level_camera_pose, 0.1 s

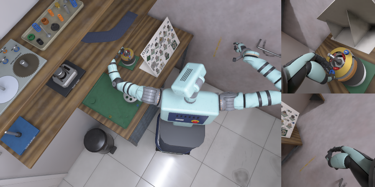R 564 1188 736, 1 97 26, 3 -26 97, 0, tips 28 65 80, 24 92 102, 4 34 54. L -281 1389 892, 0 100 0, -60 -1 -80, 10, tips 12 -27 105, 19 -50 105, 6 -49 105. Base. Camera 2351, -8 93 35, 100 8 0
R641797434501597526503474597000t500500500i500500500m500500500 L430847473500600500440499420010t500500500i500500500m500500500 B500500500

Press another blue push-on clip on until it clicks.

L430848473500600500440499420000t502485494i499507498m499507497
